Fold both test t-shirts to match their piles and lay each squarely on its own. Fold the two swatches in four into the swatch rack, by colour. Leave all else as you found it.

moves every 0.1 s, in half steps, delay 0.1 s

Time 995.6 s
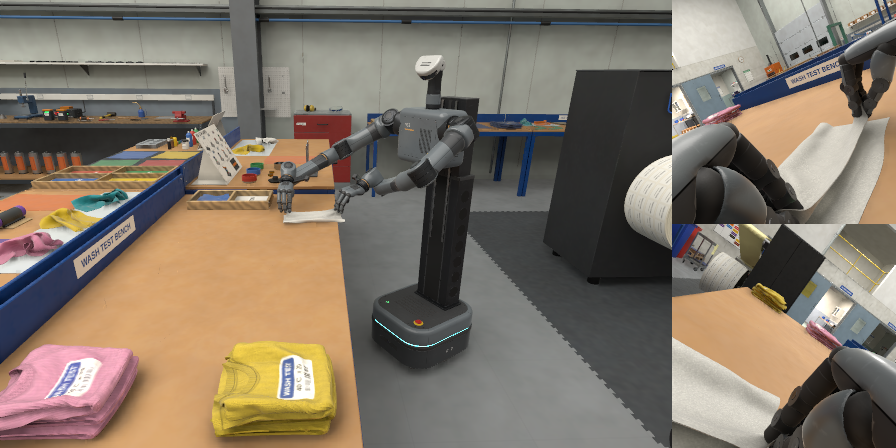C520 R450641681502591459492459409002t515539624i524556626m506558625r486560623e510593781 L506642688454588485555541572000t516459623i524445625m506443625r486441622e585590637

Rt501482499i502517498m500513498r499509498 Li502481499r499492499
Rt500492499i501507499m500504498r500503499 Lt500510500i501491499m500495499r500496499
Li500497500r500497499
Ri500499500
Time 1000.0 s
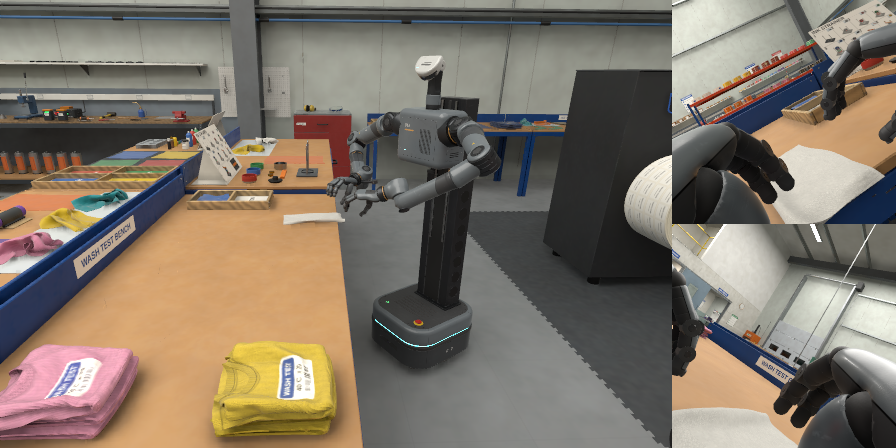C520 R506633699457573447441433455051t517513623i527580625m506580624r484581621e531590822 L524636667457586528588547489050t517487624i527420625m506420624r484419621e633572608

R527516498494512505500 L500514497500510507500
R525520496494512505500 L502518487500504513500
R525524494494514508500 L503520490503500522500
R523532490496514509500 L499528494504496528500
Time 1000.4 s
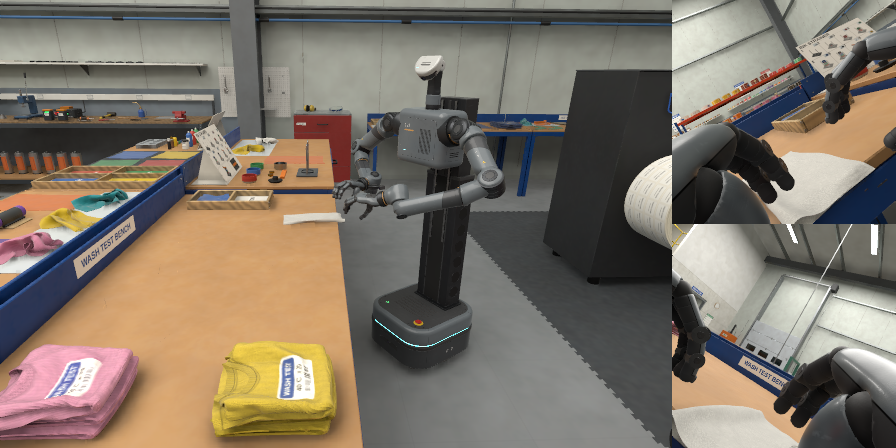C520 R512637699450569448440429464051t517513623i527581625m506581624r484581621e537599819 L524640666454583531583552482051t517487624i527420625m506419624r484419621e647598620

R519538484496514509500 L493532500504494531500
R513542480496514509500 L484536505504492531500
R510544477497514508500e521544453 L480538510505492529500
R506538479496512505500 L482532511505494524500
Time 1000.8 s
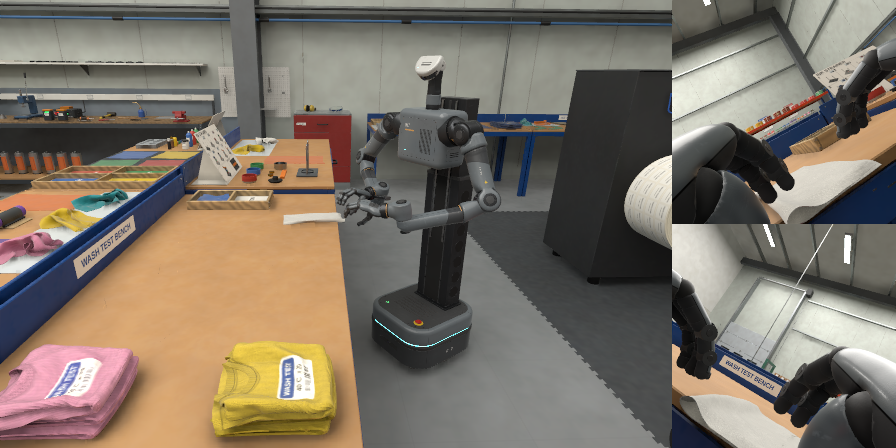C520 R516644696439563451442423473051t517513623i527581625m506581624r484581621e543611811 L522646666437570532571570487051t517487624i527420625m506419624r484419621e654623653

R501528486496508505500 L486524509503496520500
R500516493 L491514506
L496504502500498503500
hold
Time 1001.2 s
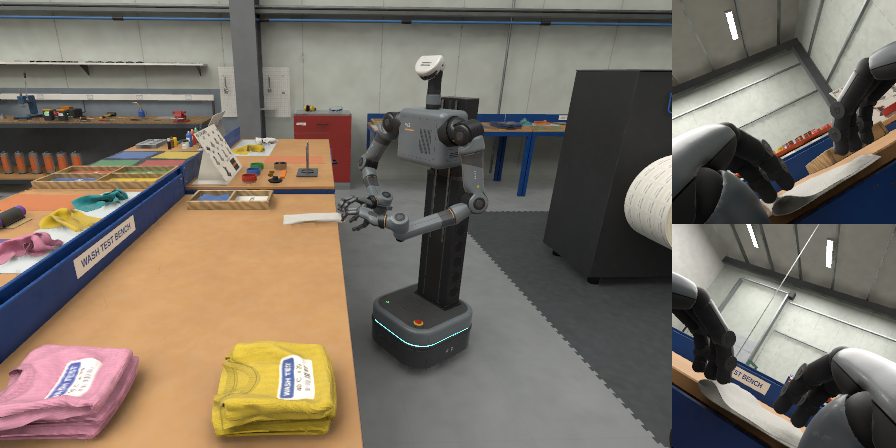C520 R516650693434559454443420479051t517513623i527581625m506581624r484581621e546616804 L519651668426560532560579491051t517487624i527420625m506419624r484419621e649628671

hold
R494500498 L493500502
R485500496 L486500505499500502500
R480500493500500503500 L478498506
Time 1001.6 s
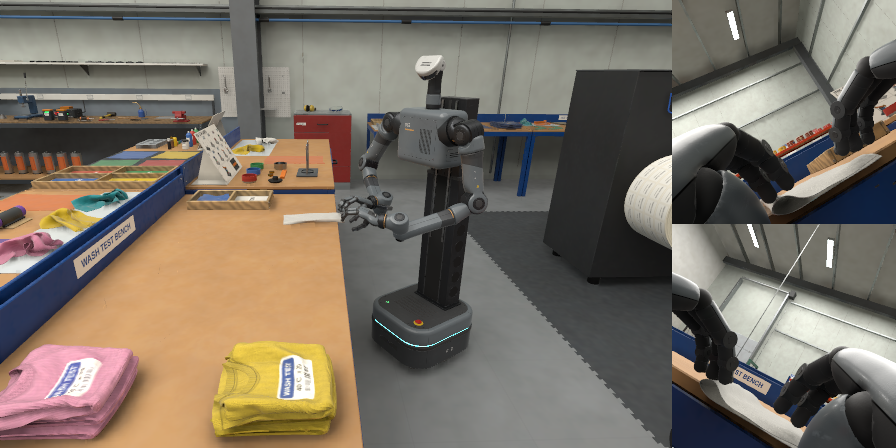C520 R516650692434560454443421479051t517513623i527581625m506581624r484581621e546616804 L518651668426560531560579491051t517487624i527420625m506419624r484419621e649628671

R476498492 L474498505499500502500
R476498489500500503500 L474498505500500503500
R477500490500500503500 L476498505500500503500
R480498493 L479498502e480500493
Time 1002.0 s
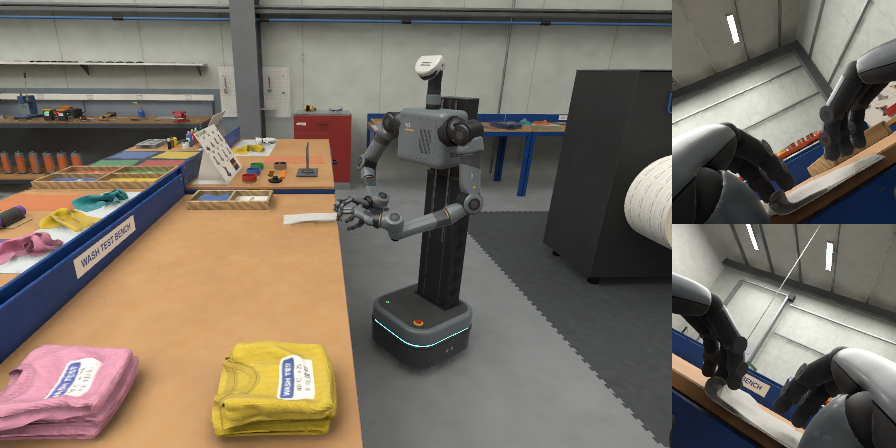C520 R511650691433558454445420479051t517513623i527581625m506581624r484581621e544616803 L513651669425558531559580491051t517487624i527420625m506419624r484419621e644629672

R482496494499500502500t500501500r500499500 L480496503499500502500m500501500e484500488
R485496496t500505500i500498500m500499500 L483496502500500503500e487500490
R487496498500500503500t500503500m500498500r500498500 L485496504500500503500t500499500m500499500r500501500e488500493
R487496498t500504500i500497500r500498500 L483496502i500501500m500501500e487500498
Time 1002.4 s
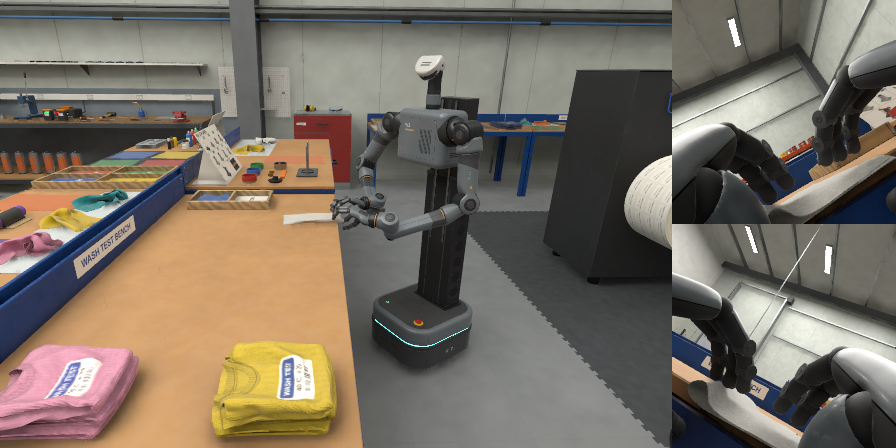C520 R507650689432557454446419479050t517514623i527580625m506580624r484580621e542616801 L508650670424557531558581491050t517487624i527420625m506420624r484419621e640629670

R487496498499500502500t501509499i500494499m500497499r500497500 L486496502499500502500m500500501r500502500e487500500
R491496498499500502500t500501500i500499500m500499500r500498500 L492496501t500496500i500502500m500501500r500501500e492500501
R496496499t500505500i500497500m500497500 L494496501t500499500i500501500e494500501
Rt499496501i500501501m500499501 Lm500501500e497500500
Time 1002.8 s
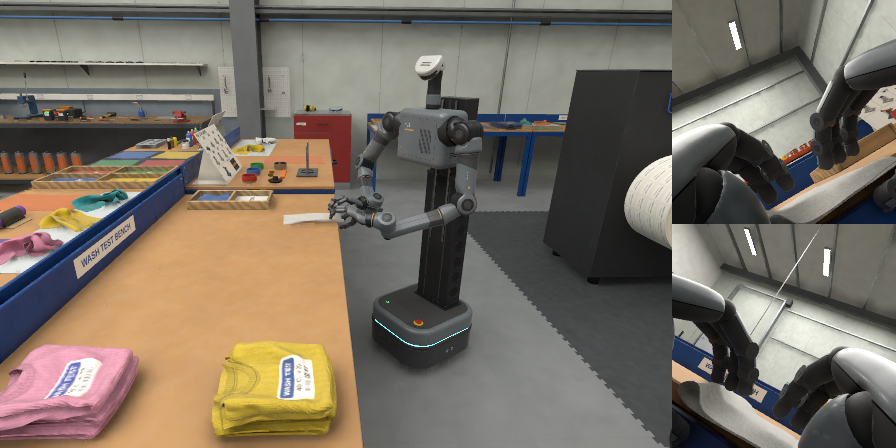C520 R504649689431556454447418479039t517521623i526576624m506578624r485577621e541615801 L505650670424556531557582490049t517486624i527421625m506420625r485421621e638629670

hold
Rt500496500i500501500
Rt500498500
R500498500t500502500i500499500m500499500r500498500 Lt500498500i500502500m500502500r500502500
R500496500t500506499i500496499m500498499 L500498500t500496500i500503500
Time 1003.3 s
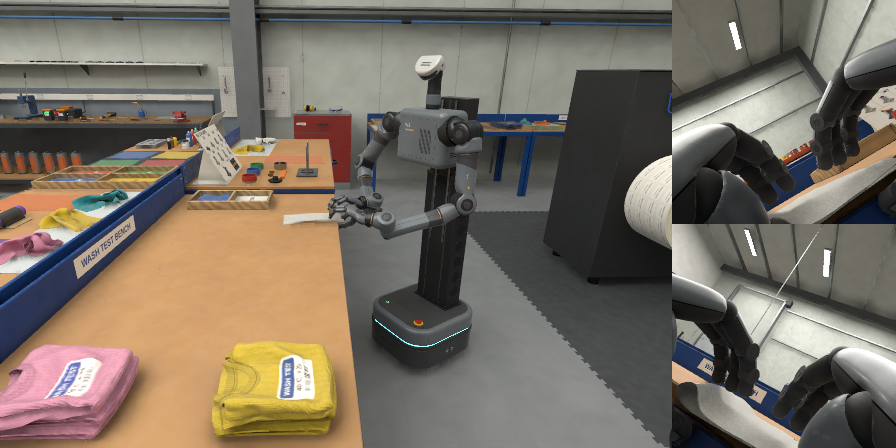C520 R504649689431556454447418479044t517516624i526576625m506577625r485577621e541615801 L505649670424556531557582490047t517485624i526421625m506421625r485421621e637629670

R500494500t500503500i500498500m500497500r500498500 L501494498t500498500i500502500m500503500
R500494500t500504500i500498500m500498500r501494500 L503492500t500497500i500502500r500503500
R500494500t500506499i500498500 L503494500t501489498i499507499m500504499r500505500
R502494501t500507499i500496500m500498500r500495500 L500496500t500497500i500504500m500504500
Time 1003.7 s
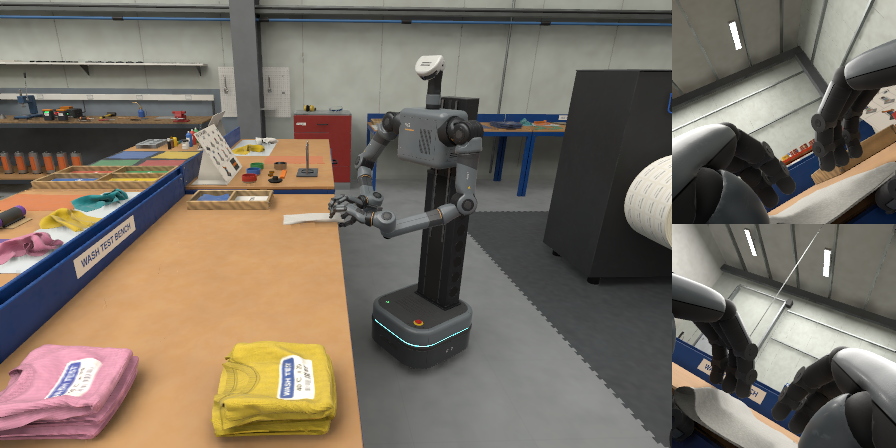C520 R504647689431556454447418479037t517520624i526574625m506574625r485572621e541615801 L505648670424556531557582490041t517481624i526424625m506424625r485424621e638629669

R502494501t500507499r500497500 L500496500t500493499i500505499m500504499r501506500
R500496500i500497499m500497499r500497500 L502494501t500493499i500504499m500504499r501506500
R502498501t500505499i500497499m500497499r500497500 L504496501t500495499r500505500
R504498501t500504499i500497499m500497499r500497500 L506496499i500502500m500502500r500504500
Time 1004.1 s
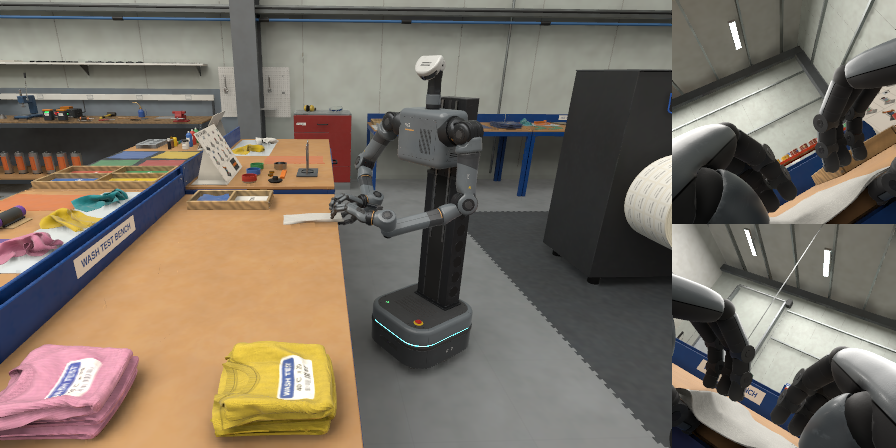C520 R504646689431556454447418479027t517527623i526569624m506571624r486568621e541615802 L506647670424557531557582491026t517473622i526431624m506429624r485431621e638629669

R506498502t500500501i500497501m500496501r500495500 L507498500t500498500i500502500m500502500
R506498502t500505501i499493501m500492501r500494500 L507498500t499501501i500501501m500503501r500504500
R505498504t500507502i499491501m500489501r501494500 L506500499t499495501i499506501m500508501r500505500
Rt500506499i500497499m500498499r500498500 L504500498t500494501i499509501m500510501r500505500
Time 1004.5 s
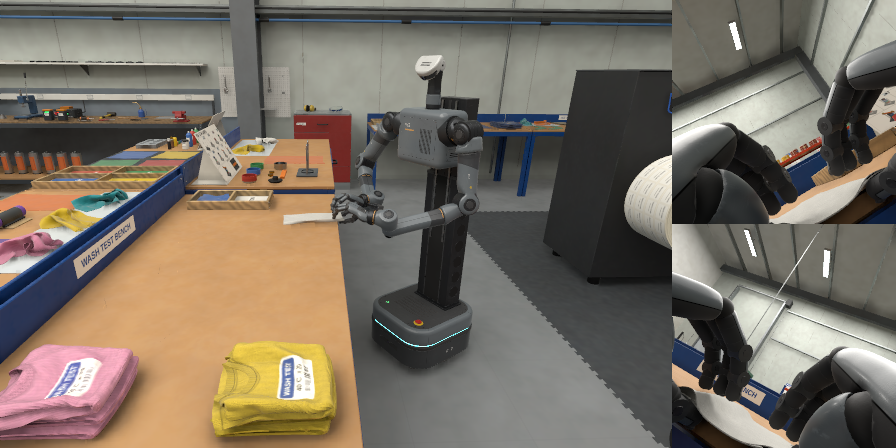C520 R506646689431556454447418479014t517532624i525562625m506563625r486561621e541615802 L507647670424557531557582490020t517471623i525434624m506434625r486436621e640629668

R502500501t500499500i500498500m500498500r500498500 Lt501490498i500505499m500502499r500502500
Rt500502500i500499500m500499500r500497500 Lt500501501i500502500m500502500r500502500
Rt501511497i499493498m500495499r500494500 Lt500498501i500505500m500505500r500505500
Rt500501500i500498500m500498500r500497500 Li500503500m500504500
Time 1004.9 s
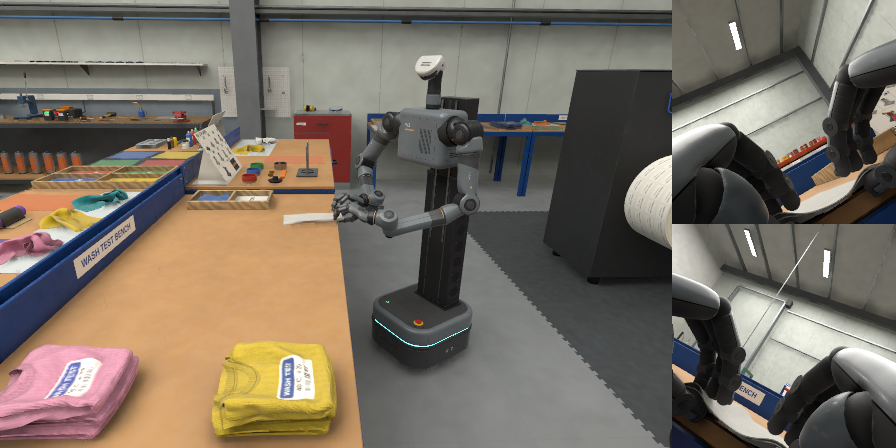C520 R506646690431556454447418479009t517534623i525560625m506561625r486558621e541615803 L508647670424557531557582491010t517466623i525439624m506438625r486439621e640629668

R502500501t500502500i500497500m500495500r501494500 L502500501t500495500i499505500m500505500r500505500
Rt499495501r501494500 Lt500494500i500505500m500505500r500505500
Ri500496500m500495500r501494499 Lt500494500m500505500r500505500
Ri500496501m500495500r500495499 Lt500494500i499506500m500506500r500505500
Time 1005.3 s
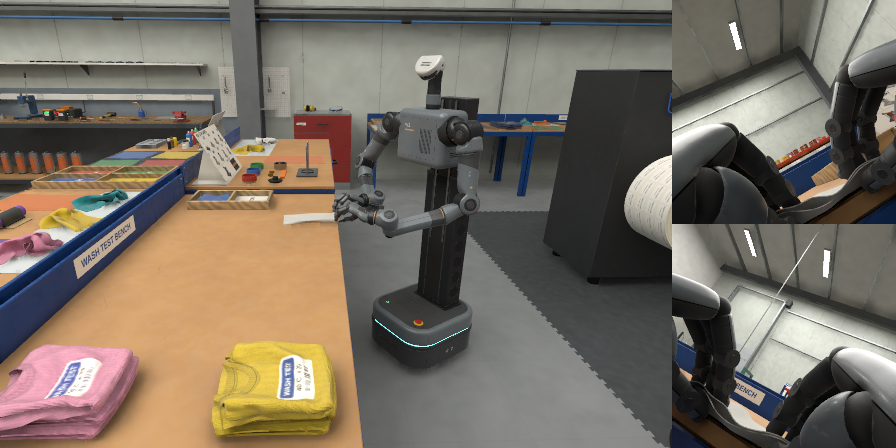C520 R506646690431556454447418479003t517536623i524556624m506555625r487551622e541615803 L508647670424556531557582490001t517462624i524445625m506444625r487446621e640629668

Ri500496500m500495500 Lt500492499i499507499m500507499r500505500
Ri499494499m500495500 Lt500496498m500508498r500504500
Rt501508498i500495498m500498499 Lt502481494i499511496m500507496
Rt502521493i499489495m500495497 Lt504468487i499517493m500510494
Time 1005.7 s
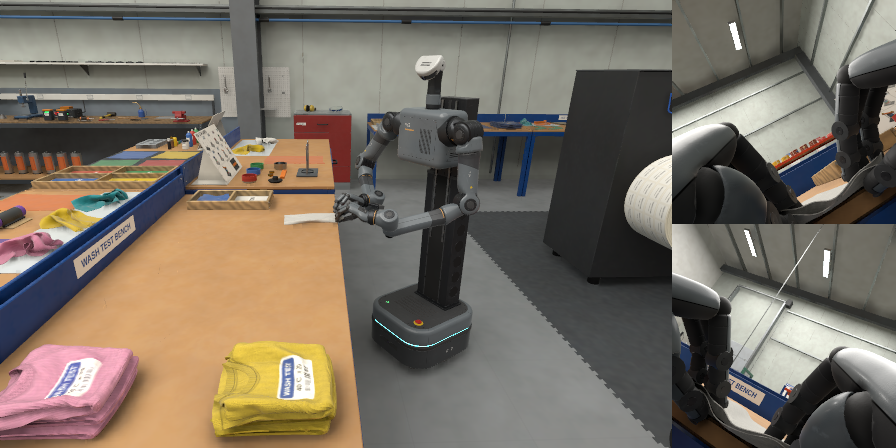C520 R506646690431556454447418479000t517534623i524551625m506550625r487547621e541615803 L508647670424556531557582490000t516464625i524448626m506448626r487452621e640629668

Rt504532487i499483492m500492495 Lt506458480i498522489m500512493
Rt505532485i499482491m500490494 Li498523489
Rt505532485i498481491m500489494
Ri498480491
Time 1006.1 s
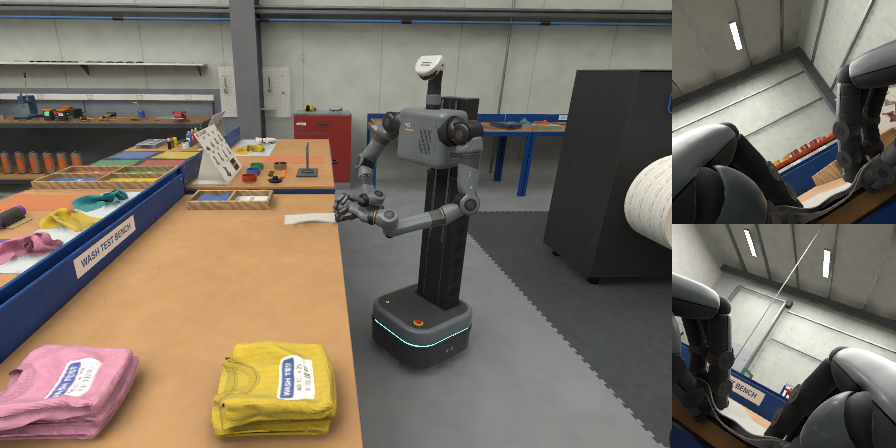C520 R506646690431556454447418479000t517537623i524551625m506552625r487547621e541615803 L508647670424557531557582490000t516461625i524446626m506446626r487452621e640629668

Rm500488494
Rt505533484
Ri498480490
Rm500488494
R500498500m500487494 L500496500
R498492499501500498500 L500490500501498498500
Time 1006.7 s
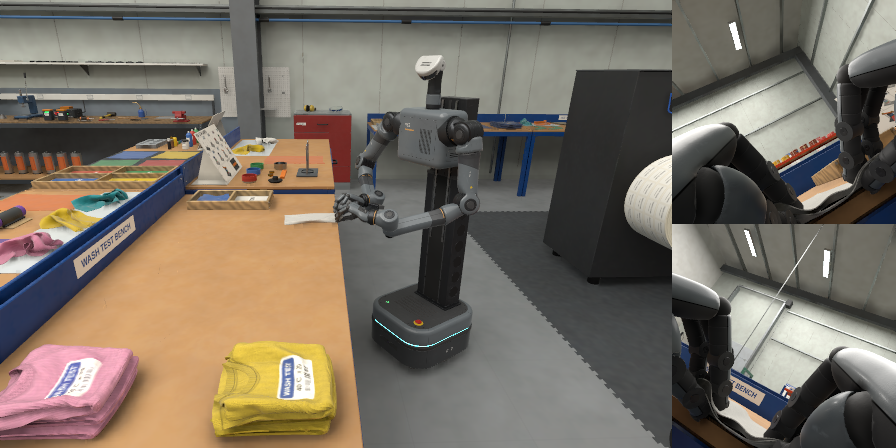C520 R506646690431556454447418479000t516537623i524550625m506552625r487547621e541615803 L508647670424556531557582490000t516460625i524446626m506446626r487452621e640629668

R496482499501500496500 L498482499501498496500
R493472500500498493500t505534484i498480490 L497474498500498493500
R491464498500498493500 L494466498500498493500
R491462496502498491500m500487493e487488508 L494462498500498493500t506462481
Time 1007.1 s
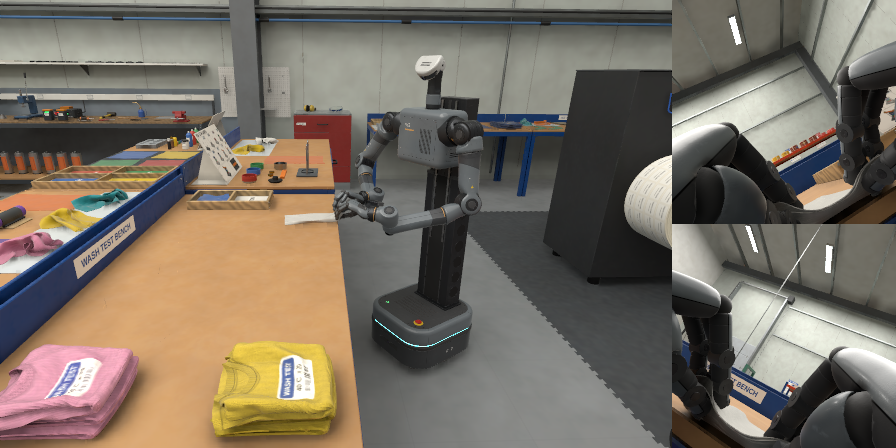C520 R505641690434559454444420478000t516536623i524550625m506551626r487547621e540613805 L507642670425559530560580492000t516460625i524445626m506446626r487452621e642627662

R488460496502498491500e484486508 L491456496502498491500
R484456495501496488500 L488454496503498490500
R480454493501494488500 L486452495502496487500
R479452492502494487500 L483450492502494487500
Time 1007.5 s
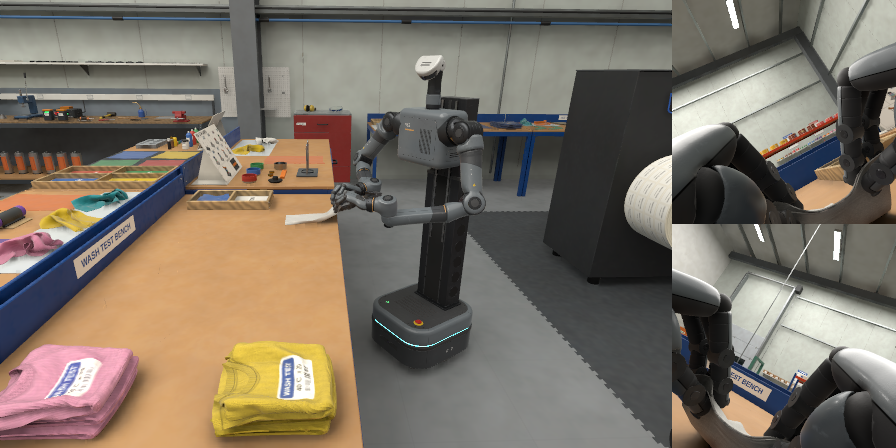C520 R503634689439564453439424476000t516537624i524550625m506552626r487547621e538611806 L505634669429563530565576493000t516460625i524445626m506446626r487452621e641624651

R476450489502494487500 L480446487502494487500
R471446485502494487500e470478497 L476444485502494487500
R469444484502494487500e465476493 L474444481502492487500
R469440484502492487500e465474493 L474444481502492487500
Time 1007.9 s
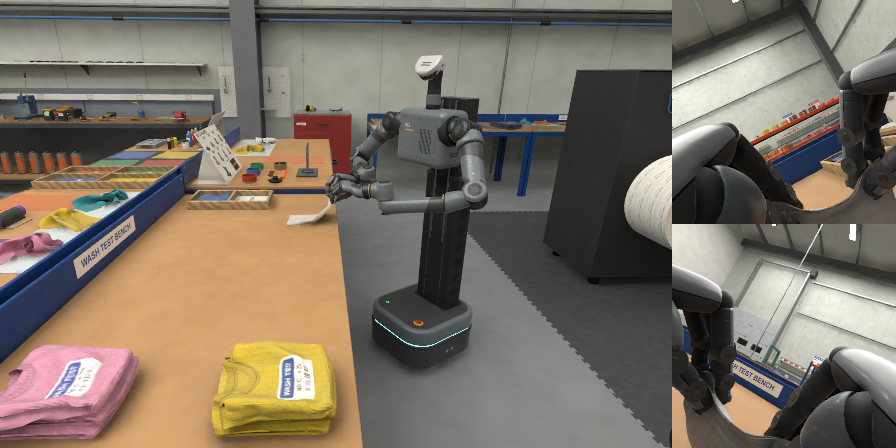C520 R497623686448570452433431472000t516537623i524550625m506552626r487547621e533607807 L501623667434570528572569498000t516460625i524445626m506446626r487452621e633605625

R470442487502492487500e466474492 L475446484502494487500
R470444487502494487500e464470491 L477444488502494487500
R471446486504494488500i498479490 L480446487502492487500
R471448488504492488500 L480450487502490487500
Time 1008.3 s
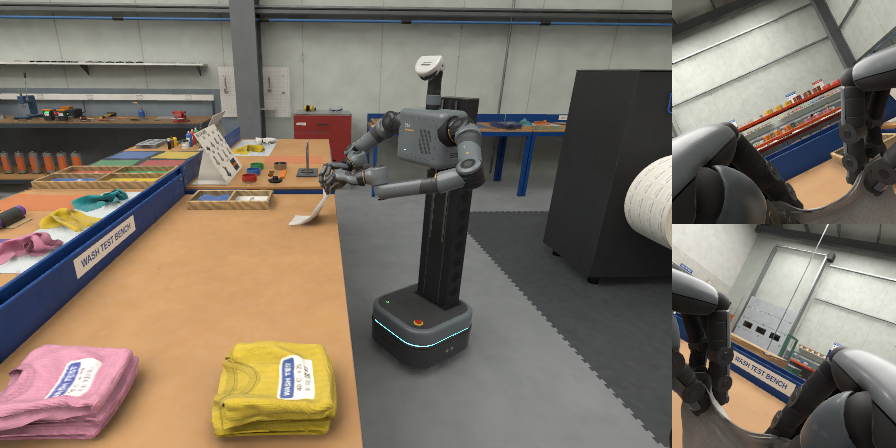C520 R491611683458576450428439467000t517537623i524550625m506552626r487547621e525601805 L496611663440575526579562503000t516460625i524445626m506446626r487452621e622581611

R471450488504490488500 L480452490504490488500
R471450488506490489500t505533484 L479450492504490488500
R471448488506490489500 L480450490504490488500
R474450488504490488500e465448493 L481450488504490488500
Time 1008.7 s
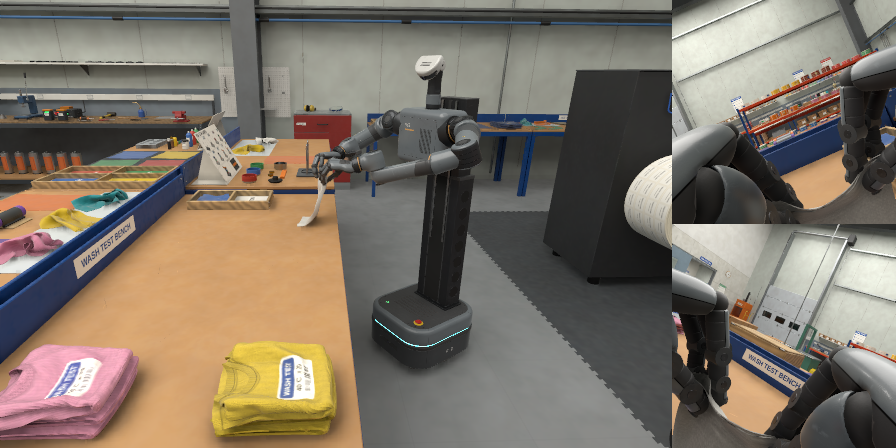C520 R485600680469581451426447460000t516538623i524550625m506552626r487547621e518593803 L492601660445580524583554511000t516460625i524445626m506446626r487452621e615563609

R475450486504490488500 L483450490505488486500
R472450487506490489500 L483450490504488488500
R474450488506490489500 L482450491504490488500
R474450488504490488500 L482450491504490488500
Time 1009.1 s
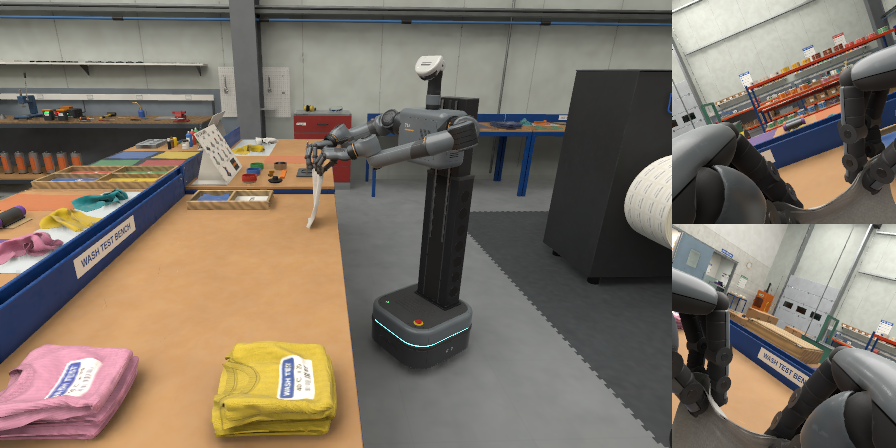C520 R479590677480585452425455452000t516538623i524550625m506552626r487547621e511582801 L488590658450584523587546520000t516460625i524445626m506446626r487452621e610549609

R474452488504490488500 L481450488504490488500e481430518
R474452488506490489500 L481452488504490488500
R474452488506490489500 L482450491504488488500
R474456488505490486500 L483456492504488488500
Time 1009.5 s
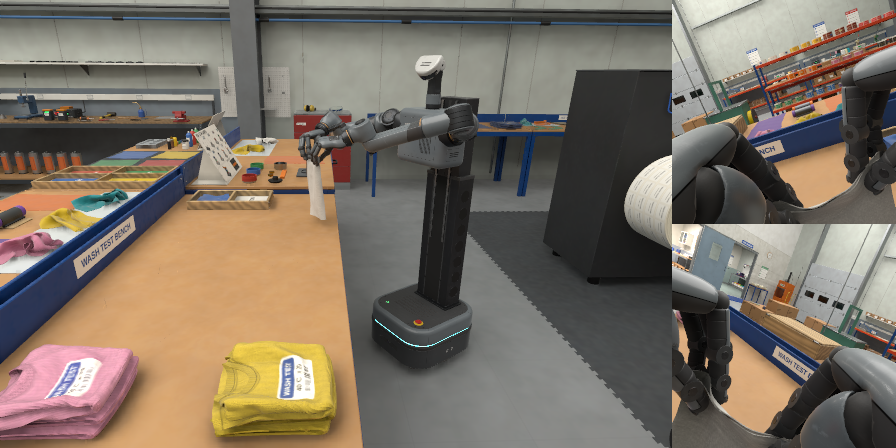C520 R474579674491588454425463444000t516538623i524550625m506552626r487547621e506573797 L484579656456587523589537528000t516460625i524445626m506446626r487452621e607534613

R477458488504490488500 L483458492503490490500
R483466490503492492500 L488468496503494492500
R488478493502496497500 L492478497502496494500
R495490496501498498500
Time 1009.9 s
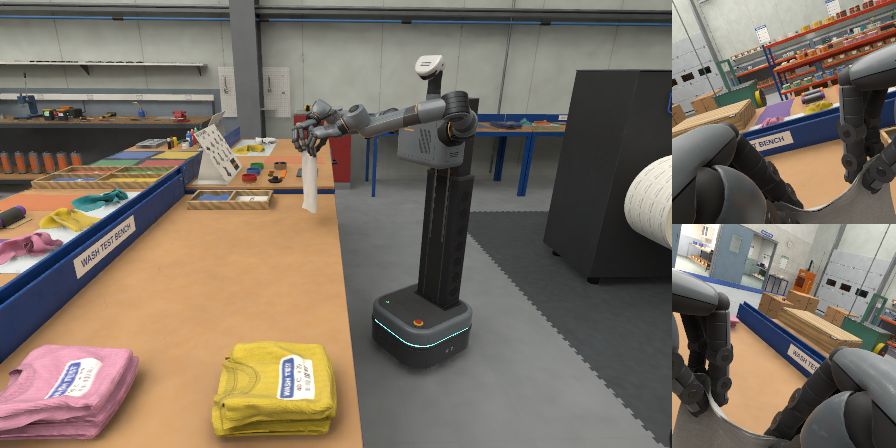C520 R469571672501590457427471438000t516538623i524550625m506552626r487547621e503566792 L480571654462589523589529535000t516460625i524445626m506446626r487452621e604526617

hold
L502500501500498500500
hold
hold
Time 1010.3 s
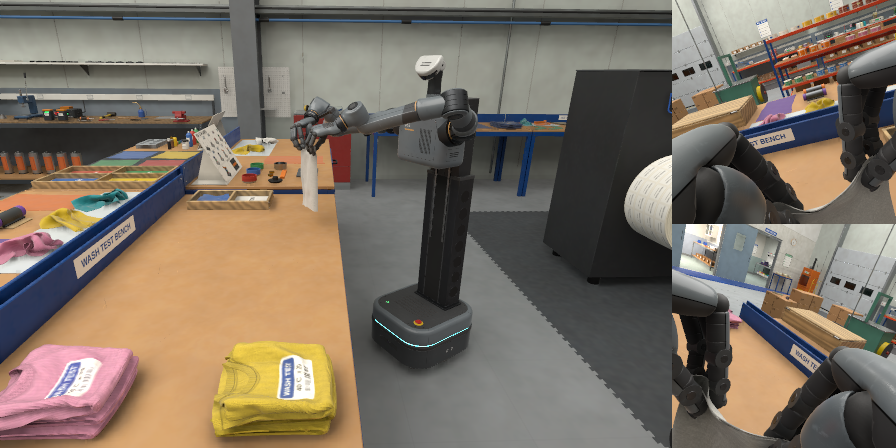C520 R469570671503590457427472437000t516538623i524550625m506552626r487547621e503566791 L480570654463590523589528537000t516460625i524445626m506446626r487452621e603524618

hold
hold
hold
hold
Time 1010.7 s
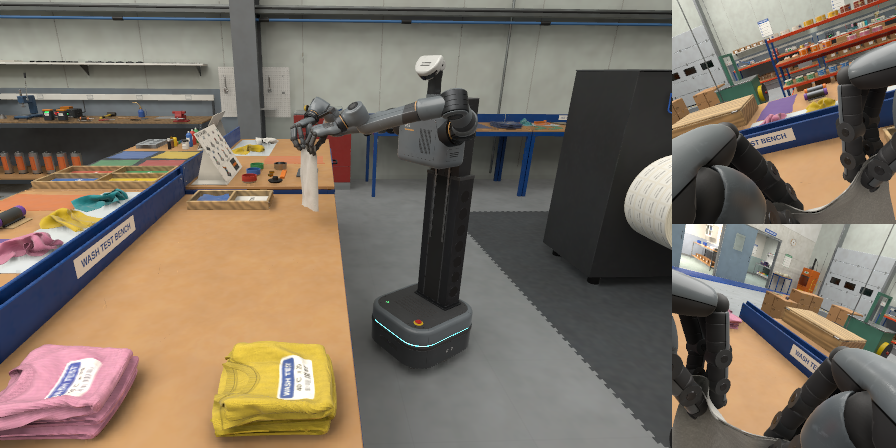C520 R469570671502590457427472437000t516538623i524550625m506552626r487547621e503566791 L480570654463590523589528537000t516460625i524445626m506446626r487452621e603524618

hold
hold
hold
hold
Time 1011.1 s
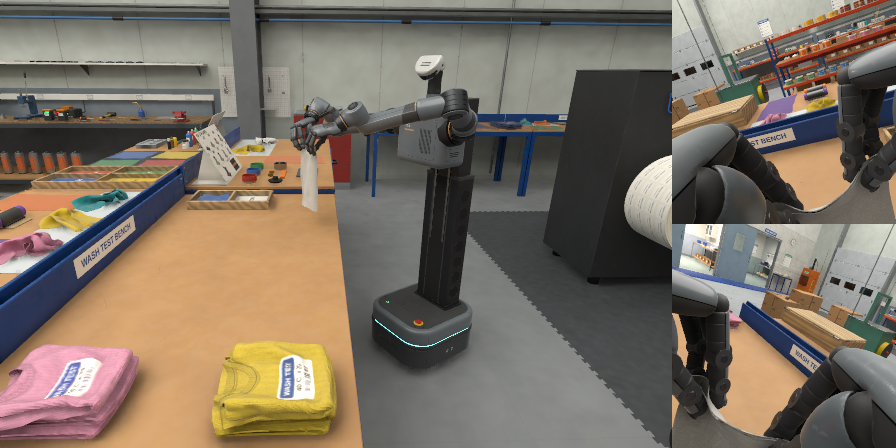C520 R469570671502590457427472437000t516538623i524550625m506552626r487547621e503566791 L480570654463590523589528537000t516460625i524445626m506446626r487452621e603524618

hold
hold
B502500497
B507500486
L498500499 B514500471
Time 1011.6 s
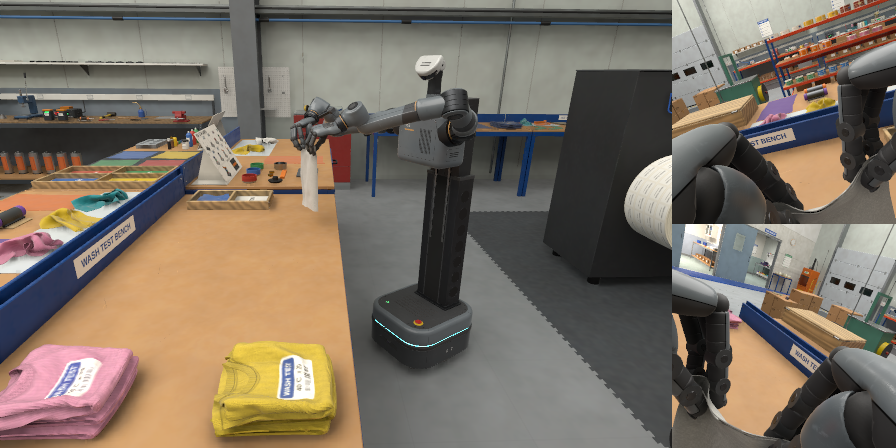C520 R469569671502590457427472437000t516538623i524550625m506552626r487547621e502566791 L480570654463590523589528537000t516460625i524445626m506446626r487452621e603524618

R494502501 L494502501 B522499455
R492504504 L491504503 B528499444
R492504505 B532498435
L496502502500502500500 B535498430
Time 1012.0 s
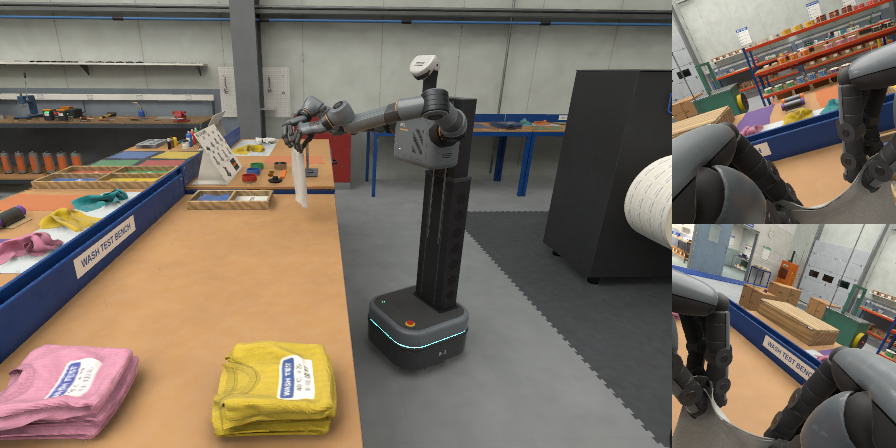C520 R455569685497590457420472447000t516538623i524550625m506552626r487547621e502566801 L464570667465590527593528526000t516460625i524445626m506446626r487452621e581524616

R501498503 L501498503e500492504 B537497427
Le500492504 B536498430
R501500503500502500500 L501498503 B535498433
B531498441
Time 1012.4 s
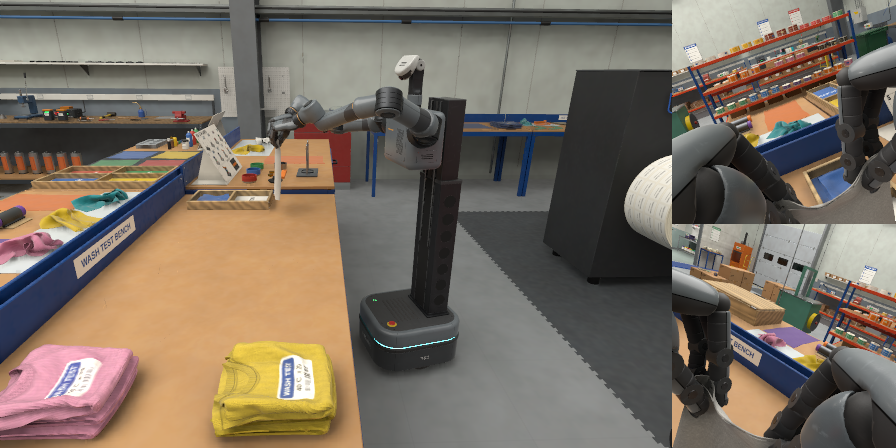C520 R433570715488590459411472465000t516538623i524550625m506552626r487547621e505566817 L438570695472590534596528504000t516460625i524446626m506446626r487452621e543523621

R502498499500500500500 B526498449
B519499463
R507496497 L507496497 B511499479
L507496493
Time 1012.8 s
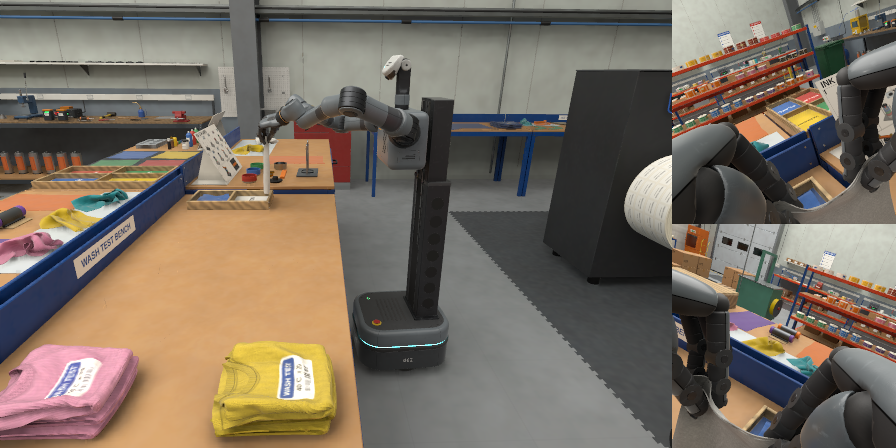C520 R422570740482590461406472480000t516538623i524550625m506552626r487547621e510566829 L424570719478590538596528489000t516460625i524446626m506446626r487452621e515524629

R505496493
hold
hold
L498502502
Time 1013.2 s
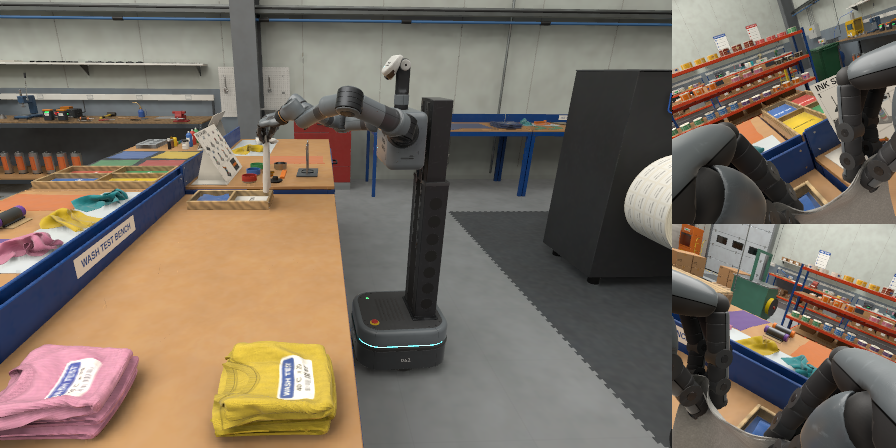C520 R422569740481590461406472481000t516538623i524550625m506552626r487547621e509566829 L424570720478590538595528488000t516460625i524446626m506446626r487452621e514524629

hold
hold
L502498498500498500500
hold
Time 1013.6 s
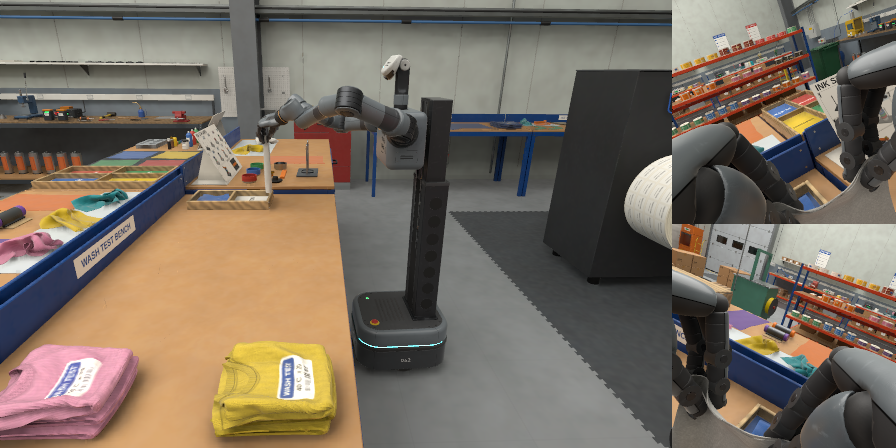C520 R422570740481590461406472481000t516538623i524550625m506552626r487547621e509566829 L423570720479590538595528488000t516460625i524446626m506446626r487452621e514524629

hold
B500500500
L500500500
hold
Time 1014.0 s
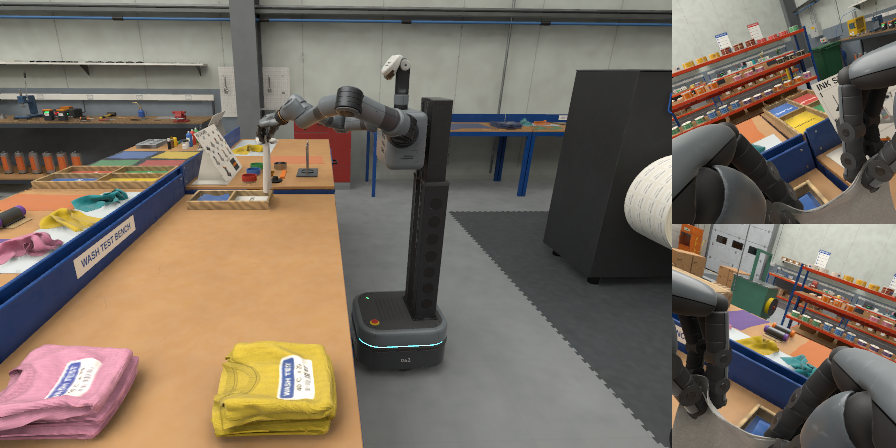C520 R422570741481590461406472481000t516538623i524550625m506552626r487547621e510566829 L423570720478590538595528489000t516460625i524446626m506446626r487452621e514524629

hold
hold
hold
hold
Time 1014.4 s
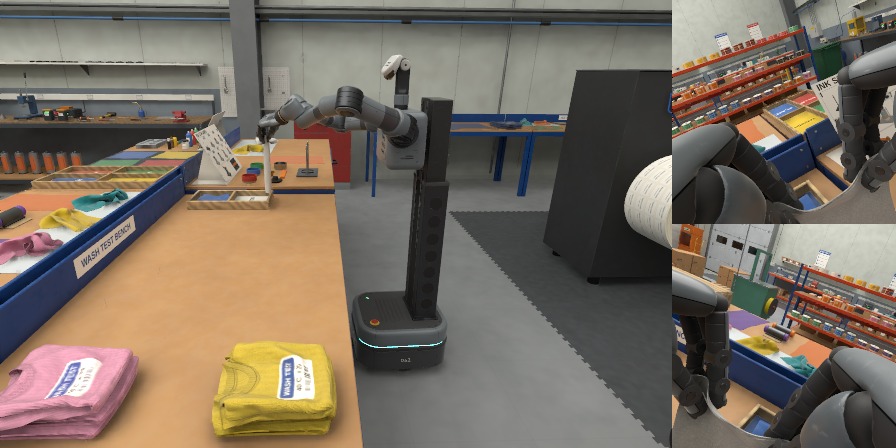C520 R422570740481590461406472481000t516538623i524550625m506552626r487547621e510566829 L423570720478590538595528489000t516460625i524446626m506446626r487452621e514524629

hold
hold
hold
hold
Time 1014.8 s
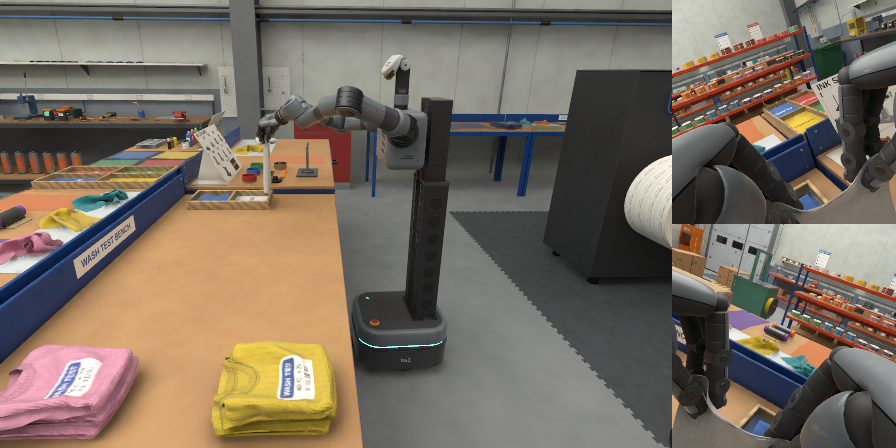C520 R422570740481590461406472481000t516538623i524550625m506552626r487547621e510566829 L423570720478590538595528489000t516460625i524446626m506446626r487452621e514524629

hold
hold
hold
hold
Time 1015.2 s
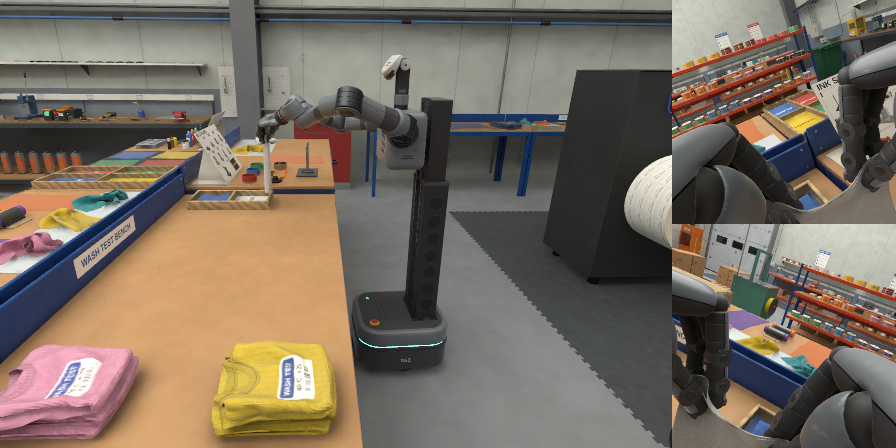C520 R422570740481590461406472481000t516538623i524550625m506552626r487547621e510566829 L423570720478590538595528489000t516460625i524446626m506446626r487452621e514524629

hold
hold
hold
R496500501 L496500501
R492502503500500502500 L490500503500500502500
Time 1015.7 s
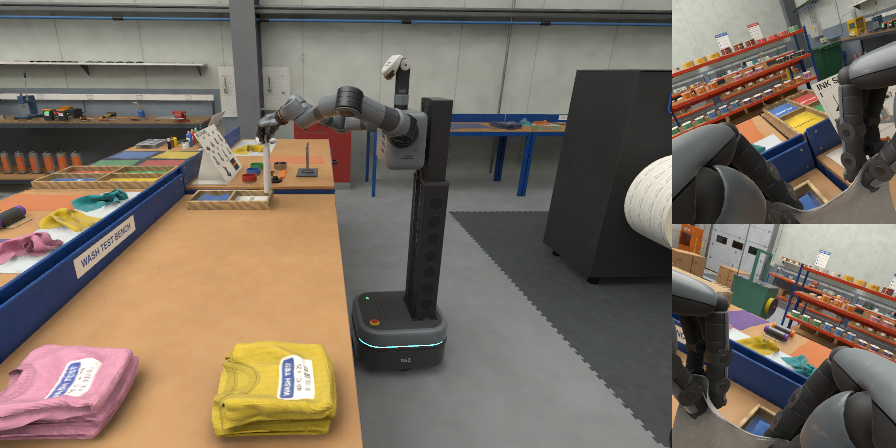C520 R422570740481590461406472481000t516538623i524550625m506552626r487547621e510566829 L423570720478590538595528489000t516460625i524446626m506446626r487452621e514524629

R485504506 L483504504
R481506509500500502500 L481506505500500502500
R481508507499500504500 L483506504499500504500
R487512506 L486506502
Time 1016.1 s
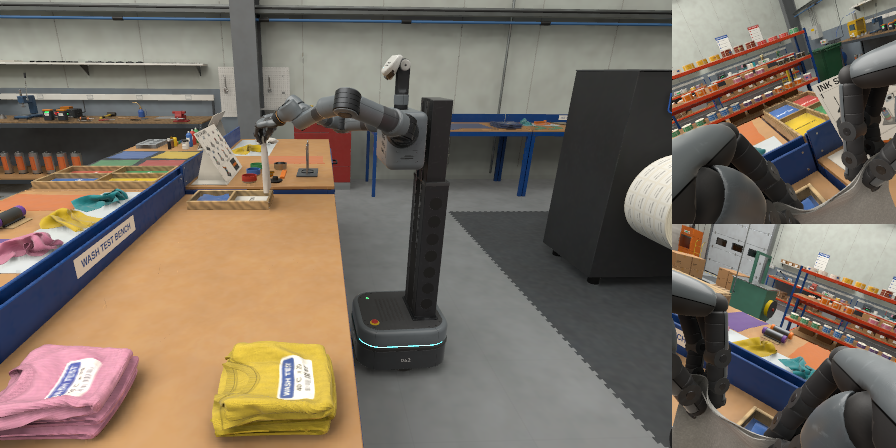C520 R418571742479590461407470481000t516538623i524550625m506552626r487547621e509567828 L419571721477590538595530489000t516460625i524446626m506446626r487452621e511525631

R492512503500500502500 L492510501499500504500
R494512503500500502500 L494510499
R496514501499500504500 L496514497500500502500
R498516500 L498516500500498502500
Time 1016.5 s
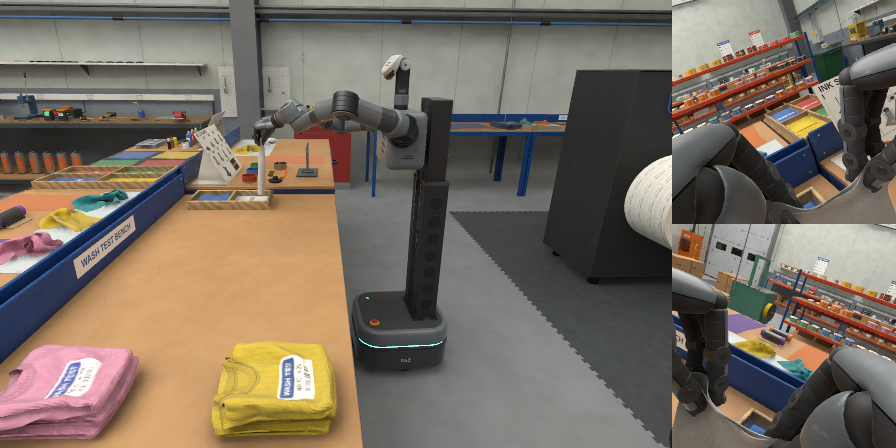C520 R416573742478589461407469481000t516538623i524550625m506552626r487547621e509568828 L418573721475589538594531489000t516460625i524445626m506446626r487452621e510527631

R500518502 L500518500
R500520502500500502500 L500518500501500504500
R500522500 L500522498
R500522500500500502500 L498524498500500502500
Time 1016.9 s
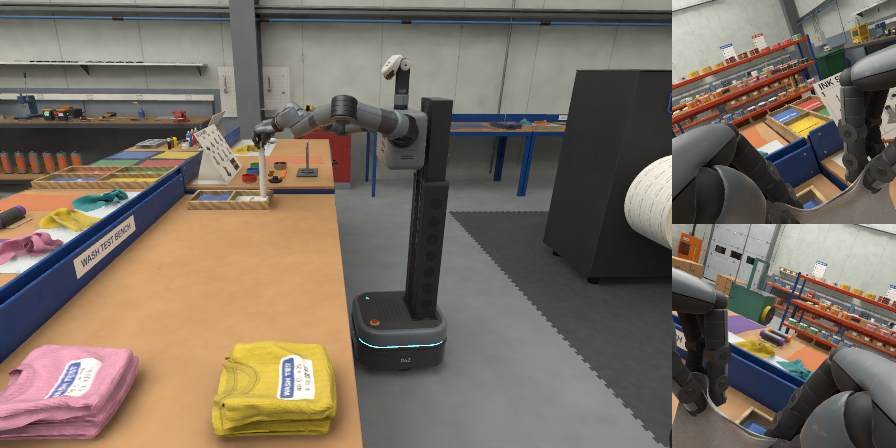C520 R416578742477589460408467481000t516538623i524550625m506552626r487547621e510571829 L417578722473588538594534489000t516460625i524445626m506446626r487452621e509532631

R500520500 L498520498
R500514500500500502500 L500514500
hold
R502502500
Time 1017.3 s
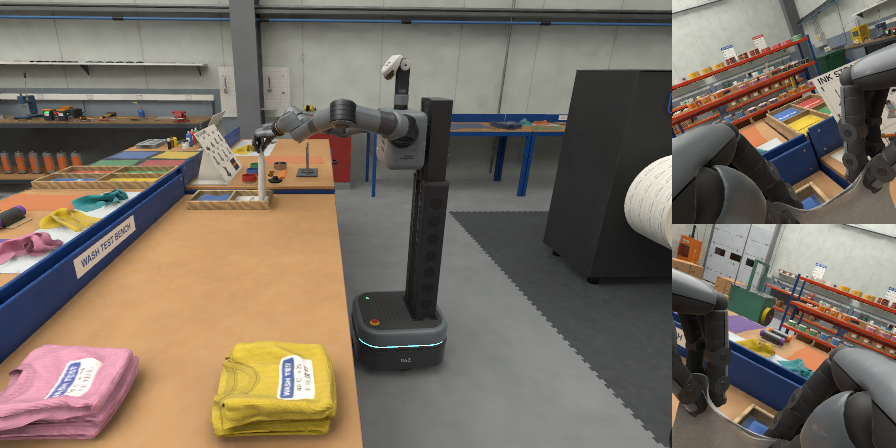C520 R415581742476588460408466481000t516538623i524550625m506552626r487547621e511573829 L417581722472589537594534489000t516460625i524445626m506446626r487452621e508534630

L500500498
hold
hold
hold
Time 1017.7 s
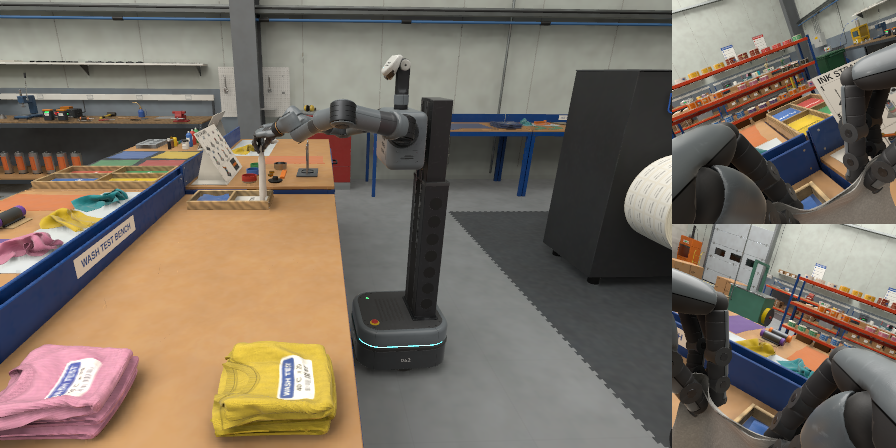C520 R416581742476588460408466481000t516538623i524550625m506552626r487547621e511573829 L417581721472589537594534489000t516460625i524445626m506446626r487452621e508535630

hold
hold
hold
hold
